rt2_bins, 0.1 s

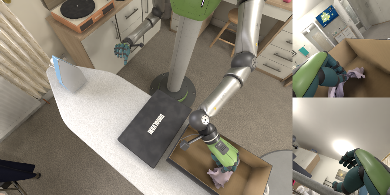R 461 -206 920, 87 47 -14, 12 6 99, 52, tips 15 14 124, 21 80 125, 4 81 125, -13 80 122, -28 83 109. L 736 444 940, 18 43 -89, -30 -83 -46, 0, tips 14 -38 126, 20 -51 126, 3 -49 126, -12 -47 122, -28 -49 109. Camera 900 217 1588, -39 -25 -89, -51 86 -2

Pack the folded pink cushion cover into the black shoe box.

0 128 128 128 128 128 128 116 128 128 128 128 128 128 128 128 128 128 128 128 128 128 128 128 128 128 128 128 128 255 128 128 128 128 128 128 128 128 128 128 128 128 128 128 128
